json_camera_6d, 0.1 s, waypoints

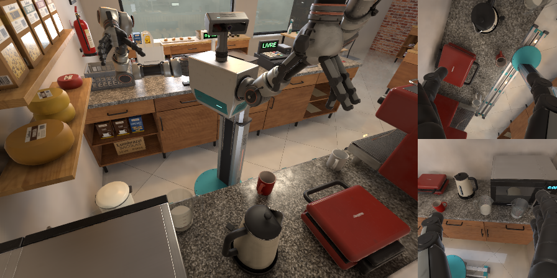R -334 -324 770, 42 83 -36, -88 27 -39, 126, tips 0 -75 145, 23 74 147, 0 74 147, -23 74 147. L 220 -108 471, -2 82 57, -68 -43 60, 116, tips 0 68 145, 23 -102 129, 0 -65 147, -23 -102 129. Base. Camera 824, 1 -78 -63
{"right": {"position": [-0.334, -0.324, 0.770], "rotation": [0.227, -0.482, -0.847, -0.880, 0.272, -0.390], "gripper": 0.126, "thumb": [0.000, -0.075, 0.145], "index": [0.023, 0.074, 0.147], "middle": [0.000, 0.074, 0.147], "ring": [-0.023, 0.074, 0.147]}, "left": {"position": [0.220, -0.108, 0.471], "rotation": [-0.734, 0.370, -0.569, -0.678, -0.430, 0.596], "gripper": 0.116, "thumb": [0.000, 0.068, 0.145], "index": [0.023, -0.102, 0.129], "middle": [0.000, -0.065, 0.147], "ring": [-0.023, -0.102, 0.129]}, "base": [0.000, 0.000, 0.000]}

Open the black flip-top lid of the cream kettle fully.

{"right": {"position": [-0.334, -0.324, 0.770], "rotation": [0.227, -0.481, -0.847, -0.880, 0.271, -0.390], "gripper": 0.126, "thumb": [0.000, -0.075, 0.145], "index": [0.023, 0.074, 0.147], "middle": [0.000, 0.074, 0.147], "ring": [-0.023, 0.074, 0.147]}, "left": {"position": [0.222, -0.092, 0.468], "rotation": [-0.753, 0.254, -0.607, -0.656, -0.364, 0.661], "gripper": 0.099, "thumb": [0.000, 0.059, 0.145], "index": [0.023, -0.102, 0.130], "middle": [0.000, -0.054, 0.147], "ring": [-0.023, -0.102, 0.130]}, "base": [0.000, 0.000, 0.000]}
